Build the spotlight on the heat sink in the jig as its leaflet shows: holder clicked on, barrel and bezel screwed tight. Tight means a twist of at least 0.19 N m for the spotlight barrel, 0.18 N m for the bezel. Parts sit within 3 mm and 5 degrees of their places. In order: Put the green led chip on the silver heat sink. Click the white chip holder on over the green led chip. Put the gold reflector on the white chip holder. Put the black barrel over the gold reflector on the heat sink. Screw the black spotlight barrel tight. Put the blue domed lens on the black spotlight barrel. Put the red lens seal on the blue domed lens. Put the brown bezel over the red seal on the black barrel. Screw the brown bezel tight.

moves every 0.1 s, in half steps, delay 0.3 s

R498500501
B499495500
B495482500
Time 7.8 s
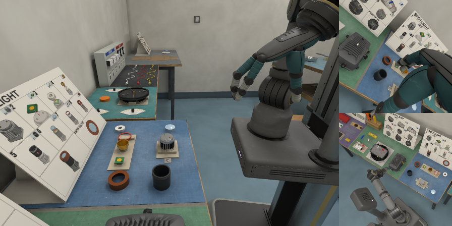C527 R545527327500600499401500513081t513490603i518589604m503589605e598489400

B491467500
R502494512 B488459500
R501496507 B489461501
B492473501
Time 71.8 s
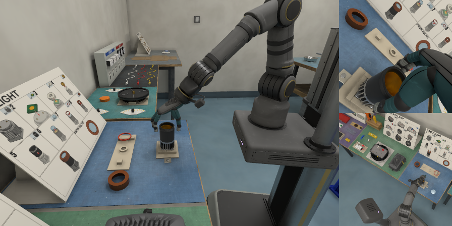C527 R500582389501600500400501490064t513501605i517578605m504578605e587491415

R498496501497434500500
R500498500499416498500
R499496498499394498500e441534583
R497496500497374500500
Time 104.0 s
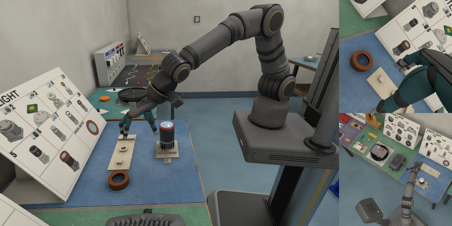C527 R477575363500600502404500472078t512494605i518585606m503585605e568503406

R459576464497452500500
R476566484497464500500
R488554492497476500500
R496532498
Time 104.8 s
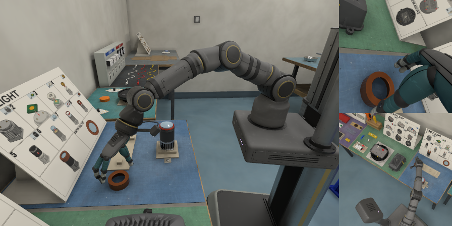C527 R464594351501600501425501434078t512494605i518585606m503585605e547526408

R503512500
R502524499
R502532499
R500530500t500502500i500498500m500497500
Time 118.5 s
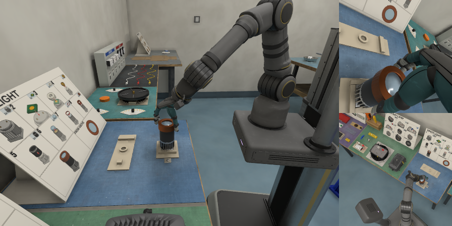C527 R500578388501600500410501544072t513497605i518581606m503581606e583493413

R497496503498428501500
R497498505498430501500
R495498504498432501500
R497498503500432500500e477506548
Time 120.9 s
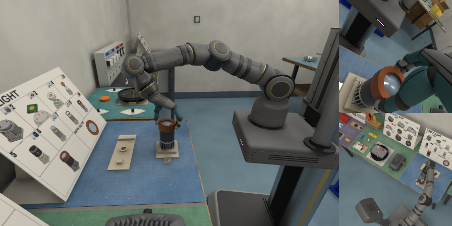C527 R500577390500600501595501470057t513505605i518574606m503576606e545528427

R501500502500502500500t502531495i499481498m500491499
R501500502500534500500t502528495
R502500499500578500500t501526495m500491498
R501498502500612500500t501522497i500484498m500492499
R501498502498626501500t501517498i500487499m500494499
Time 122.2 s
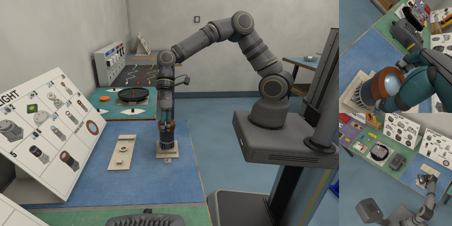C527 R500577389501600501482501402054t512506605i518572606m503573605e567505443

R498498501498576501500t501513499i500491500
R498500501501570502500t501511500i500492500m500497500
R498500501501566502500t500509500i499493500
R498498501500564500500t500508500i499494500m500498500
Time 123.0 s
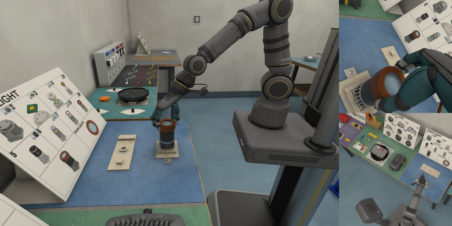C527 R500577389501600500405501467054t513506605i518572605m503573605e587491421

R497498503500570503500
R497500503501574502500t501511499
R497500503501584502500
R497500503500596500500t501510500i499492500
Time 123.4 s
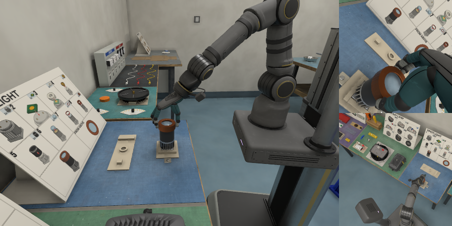C527 R500577389501600499400501502053t513507605i518572606m503573605e588491418

R497500503500608500500m500497500
R500500503500620500500t500509500i500494500m500498500
R500500503500626500500t501511500
R500500503500630500500t501513499i499492499m500497499
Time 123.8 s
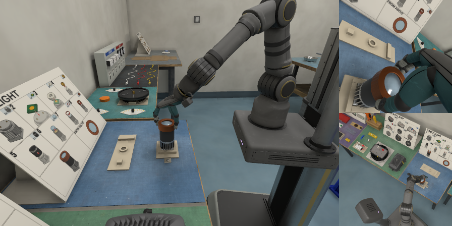C527 R499577389500600499414501552054t513506604i518572606m504573605e584493413

R500500503500630500500t501514499i499491499
R501500504502630499500m500496499
R501500504502628499500t501512500i499492500m500497500
R503500503500626500500t502510500i499493500
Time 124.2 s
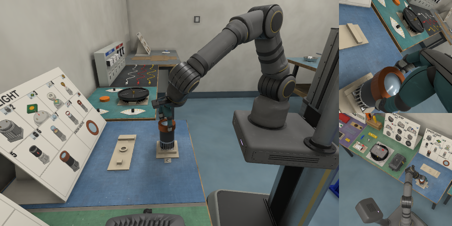C527 R499577389499600499484501599053t512506605i518572605m504573605e568503403

R503500503500594500500t502509500i499494500m500498500
Rt501511500i500493500m500497500
R503500503499516498500t501512499i500491499
Rt500513499
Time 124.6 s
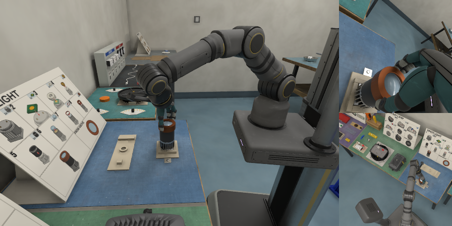C527 R499578389498600500555501584054t513506605i518572605m503573605e557516399

hold
R500498503500500500500t500512500i499493500
Rt500510500i499494500
Rt500506500i499496500m500499500
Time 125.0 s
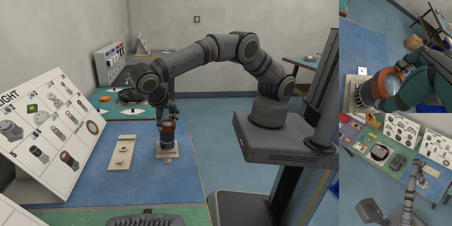C527 R499578389499600500561501579054t513506605i518572605m503573606e556517399

Rt500501500i500499500
R500500500500482500500t500499500i500501500m500501500
R500500500500440500500t500499500m500502500
R500500500500400500500t500499500i500502500m500503500e550438510
R500498500500374500500t500498500i500502500m500503500
R500496500500366500500t500493500i500508500m500507500
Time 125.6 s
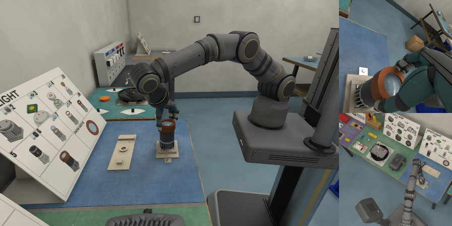C527 R499578389499600500556501583056t513504605i518573605m503573606e556517399

R500496500500366500500t500493500
R501498502500366500500t500495500
R503498500500366500500t500499500
R503498500500366500500
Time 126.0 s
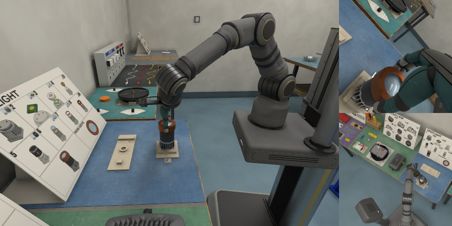C527 R499578389500600499486501599066t513500605i518578605m503579606e566505402

R503498500500366500500
R503498500498374501500
R501498502498394501500
R498498501498414501500
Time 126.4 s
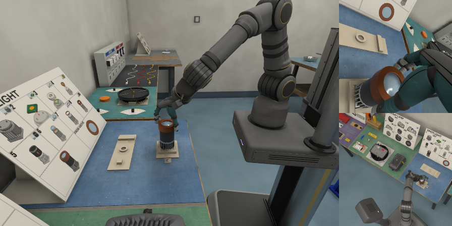C527 R499578389501600500418501557072t513497605i518581605m503581606e580494410

R497498503498426501500
R497498503497430500500
R498498504498432501500
R497498503500432500500
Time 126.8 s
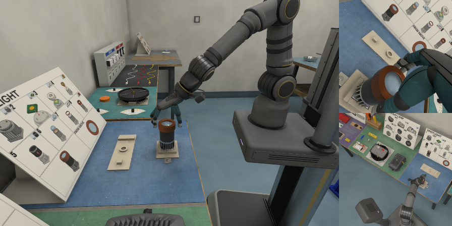C527 R500578388501600500400501497072t513497605i518581605m503581606e588491417

R497500503500432500500
R498500501499416498500e460520570
R500498500497394500500
R500494500497376500500
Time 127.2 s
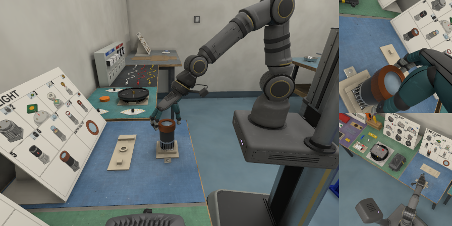C527 R500578389501600501410501457072t513497605i518581605m503581606e587491422

R498494501497368500500
R500498503497364500500
R499500506499364498500
R499502506500364500500
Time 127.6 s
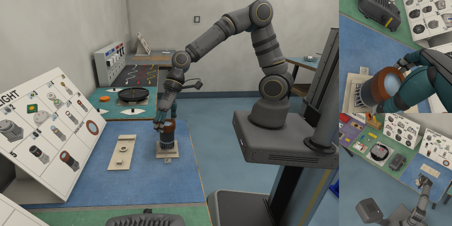C527 R500577389501600501453501412072t513497605i518581605m503581606e578496435

R499504506502366499500
R501504504502366499500
R501504504503366497500
R500502503504384499500
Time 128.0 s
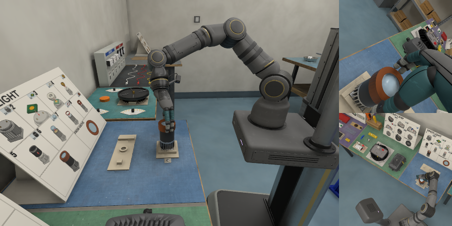C527 R500577389499600500542500409072t513497605i518581605m503581606e557514442

R500502503504412499500i500499500
R501502502504446499500t500505500i500495500m500494500
R503502503503472500500t500510500i500495500m500490500
Rt500506500i500495500m500496500
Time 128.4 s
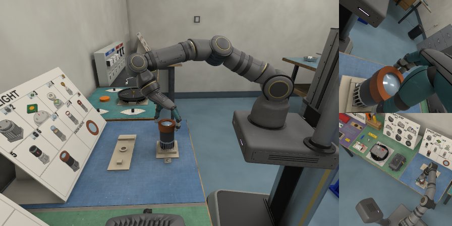C527 R499577389499600499591500459071t513497605i518581605m503581606e546526430

Rt500503500i500495500m500495500
Ri500498500m500499500
Rt500513499i500492500m500495499
Rt501525497i499485499m500491498
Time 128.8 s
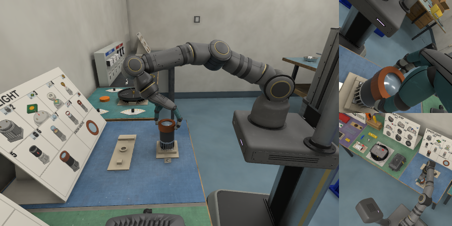C527 R500578390499600500596501470058t513504605i518575605m503574606e545528427

Rt501529495i499482498m500489498
R500498500500528500500t501523497i499486499m500491499
R502498499500570500500t501520498i500487499
R501498502500608500500t500514499i500491500m501493500
R501498502499624498500t500510499i500494500m501494499
R500498500499630498500t500507500i499495500m500495500
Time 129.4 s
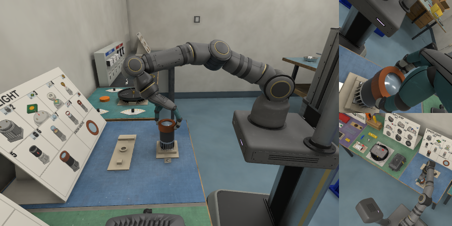C527 R500578389499600501593501462052t513507605i518572605m503572605e546525430

R500498500497632500500t500505500i499496500m500496500
R500498500498632501500i499497500
R500498500498632501500t500507500
R500500500500626500500t500511500i500495500m500495499
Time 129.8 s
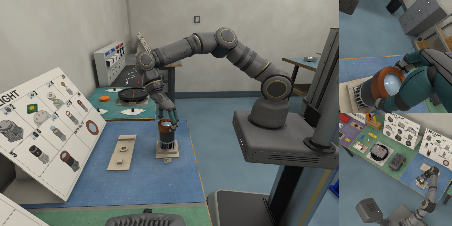C527 R500578389500600501544501410054t513506605i518572605m503572605e558513442

R500500503500616500500t501512499i500494500
R500500503498602501500
R497498503498588501500
R498500501500578500500t500510500i499495500
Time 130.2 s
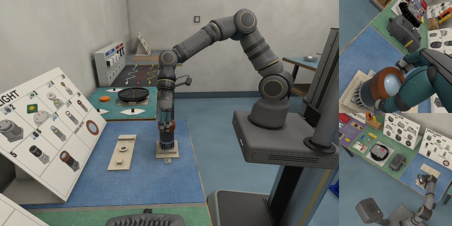C527 R500578389501600501476501403054t513505605i518572605m503572606e571501441

R497500503500572500500t500508500i499496500m500496500
R500500503500568500500t500506500i499497500
R500498503500566500500t500506500m500497500
R498498501500564500500
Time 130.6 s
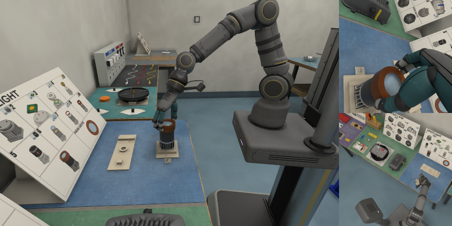C527 R500578389501600500427501432053t513506604i518572605m503572605e582493431

R498500501500564500500t500507500m500496499
R498500501500566500500t500508500i500496500
R498500501500566500500
R497498503501570502500
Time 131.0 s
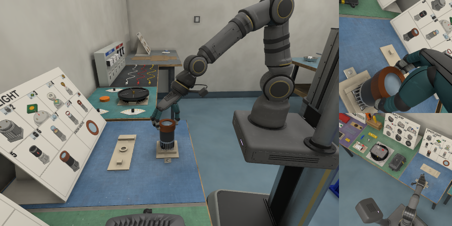C527 R500578389501600500406501466054t514506605i518572605m503572606e587491421

R498498504501572502500t499508500i499495500m501495500
R498498504501582502500
R498498504500594500500
R497500503500606500500t500509500
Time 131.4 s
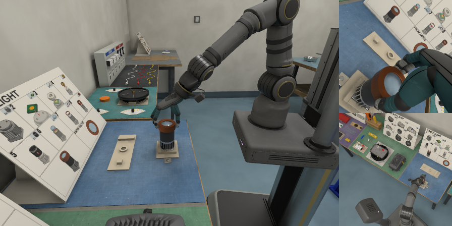C527 R500578389501600499401501510054t514506605i518572605m503573605e587491416

R498500501500618500500t500510500i500494500
R498500501501626502500t501511500
R500500503501630502500m500495499
R501500504501630502500t501512499
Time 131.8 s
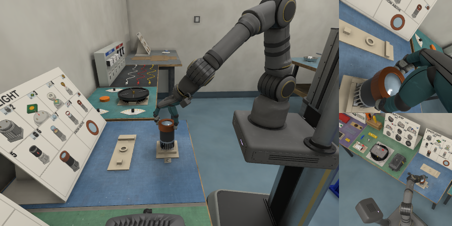C527 R499578389501600499422501563054t513506605i518572605m504572606e579495410

R501500504500630500500m500494499
R501500504500630500500t501514499i499493499
R500500503499628498500t501512499
R501500502499600498500t501511500i499495500m500495500
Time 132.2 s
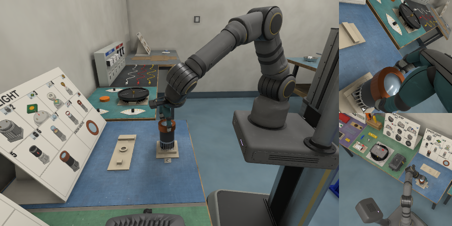C527 R499578389499600499490500600053t513506605i518571606m504572605e566506401

R501500502499558498500t501508500i499496500m500496500
Rt501506500i500497500
Rt501505500i500497500m500496499
Rt500507500i500496500
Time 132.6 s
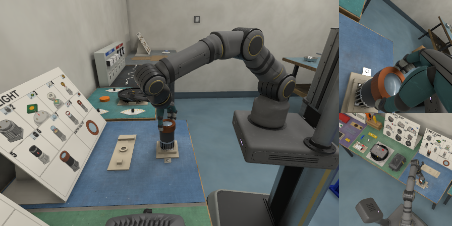C527 R499578389499600500553501585053t513506604i518572605m503572605e557516398

R500500503500500500500
Rt500503500i500498500m500498500
Rt500499500i500501500m500500501
R498500501500472500500m500501500
R498498501500428500500t500498500i500502500m500502500e535456507
R500498500500390500500t500498500i500503500m500503500
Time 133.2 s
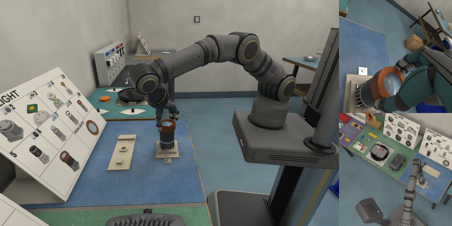C527 R499578389499600500561500579054t514505605i518572605m503572605e556517399

R502496499500372500500t500497500i500504500m500504500
R502498499500368500500t500493500i500507500m500507500
R500498500500366500500t499494500
R500498500500366500500
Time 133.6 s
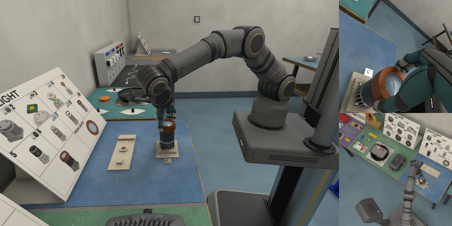C527 R499578389499600500521500598059t514503605i518575605m503575606e564508400

R501498502500368500500
R503498500500368500500
R503498500500368500500
R503498500498380501500
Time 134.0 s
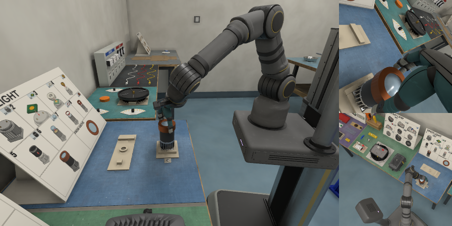C527 R499578389500600499443501582072t513497605i518581605m503581606e577496408

R501498502498400501500
R500498503497418500500
R498498501497426500500
R498500504498428501500
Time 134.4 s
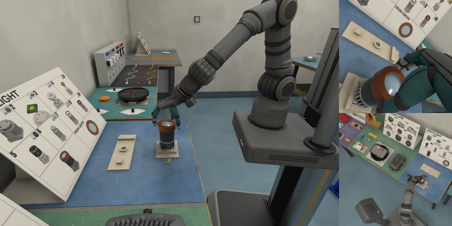C527 R500578388501600500404501527072t513497605i518581605m503581606e586492415

R497498505498430501500
R495498504500432500500e476506546
R497498503499428498500
R497498500499408498500
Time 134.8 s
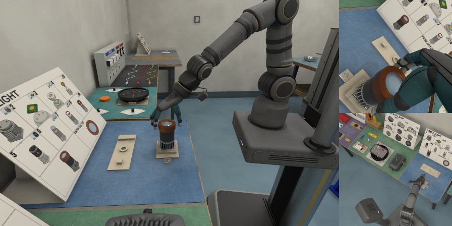C527 R500578388501600500402501478072t513497605i518581605m503581606e588491419

R500496500497386500500
R500496500496370501500
R500496503496366501500
R498498504497366500500
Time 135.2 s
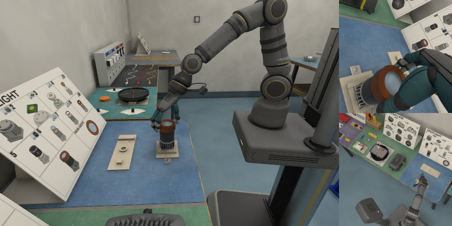C527 R500578389501600502422502438072t513497605i518581605m503581606e583493428

R498500504500366497500
R498502504502366499500
R499504506502366499500
R499504506502366499500
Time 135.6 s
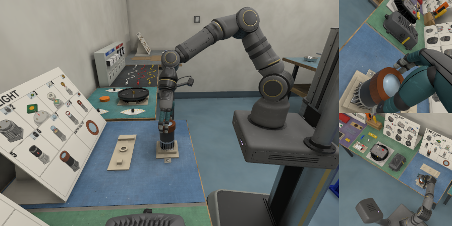C527 R500577389499600500489500401072t513497605i518581605m503581606e568503442

R499504506503374497500
R501504504504398499500
R503502503504430499500t500503500i500496500m500497500
R503500503504460499500t500509500i500495500m500492500
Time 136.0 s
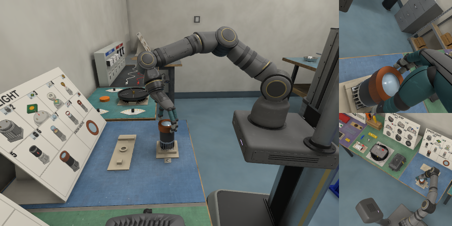C527 R500577389499600499565500424072t513497605i518581605m503581606e552519438

Rt500510500i500495500m500490500
R501500502t500504500i500495500m500495500
Rt500504500i500495500m500496500
Rt500506500i500495500m500498499
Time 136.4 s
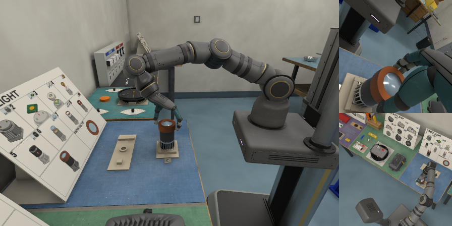C527 R500578390499600500593501464066t513500605i518578605m503578606e545527428

Rt501518499i499490500m500494499
Rt502529495i499483499m500490498
R501500502500510500500t501527496i499484499
R500500500500550500500t501525496m501489499
R502500499498594501500t501521497i500486499m501490499
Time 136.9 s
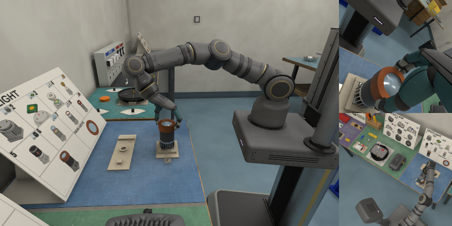C527 R500578390500600501594501466054t513506605i518572605m503573605e545527427

R502498499498624501500t501517498i500489499m501492499
R503498500497634500500t500514499i499491500m500494500
R502498499499636498500t500512499i499493499
R502498499499636498500t500510500i499495500m500495500
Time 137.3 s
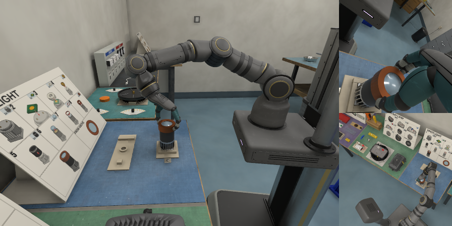C527 R500578389499600501577501437052t513507605i518572605m504573605e550520436

R500500500500634500500t500509500m500495499
R500500500498630501500
R500500500498620501500t501513499i499494500
R498500501498608501500t501517498i499492499m500494499
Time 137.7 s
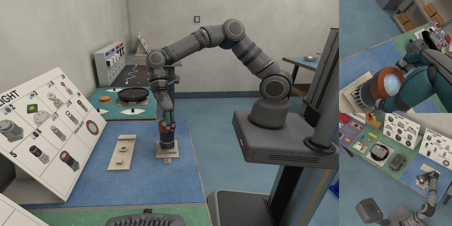C527 R500578389501600501517501401053t513506605i518572605m503572606e562509443

R498500501498592501500t501520498i500490499m500493499
R498500501500580500500t501518498
R500500503500572500500t501515499i500492500m501494499
R500500503500570500500t501512499i499494500m501495499
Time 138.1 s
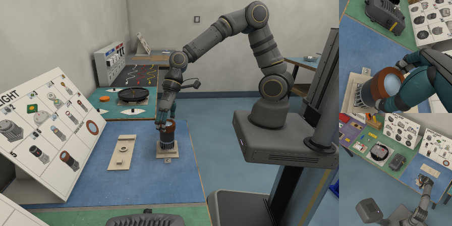C527 R500578389501600500439501421053t513506604i518572605m503572605e580494433

R500500503500568500500t501510500i499495500m500495500
R498500501500568500500t500508500m500495500
R498500501500568500500i499495500
R498500501500568500500t500509500i499494500
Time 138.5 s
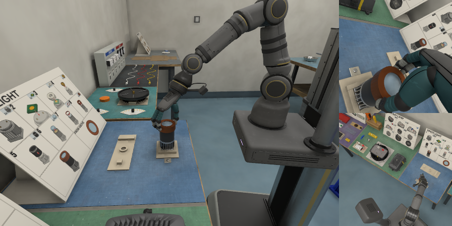C527 R500578389501600500413501450053t513507604i518572605m504573605e585492425

R497500503501570502500t500511499i499493500m500494499
R497500503501572502500t501512499i500492500
R498500504503580500500t501513499m500493499
R498500504503590500500
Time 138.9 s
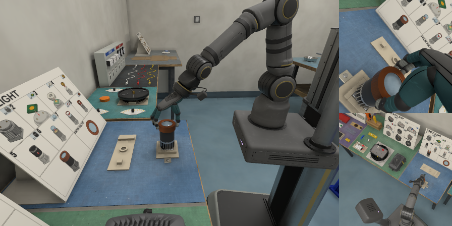C527 R500578388501600499401501489054t513507605i518573605m503573605e588491418

R498500504500606500500t500512500i499493500m500494500
R497500503500618500500t500511500i499494500m501495500
R498500504500628500500t500510500
R500500503503632500500t500512499
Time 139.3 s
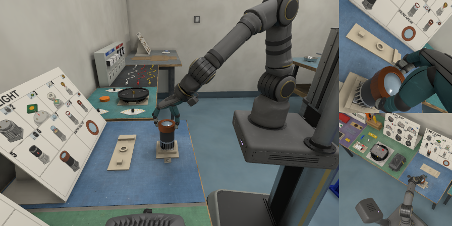C527 R500578389501600499407501536053t513507604i518572605m503573605e585492414

R500500503503634500500t501515499i499492500m500494499
R503502503500624500500t501516499
R503502503500584500500
R503500503500542500500t503515499
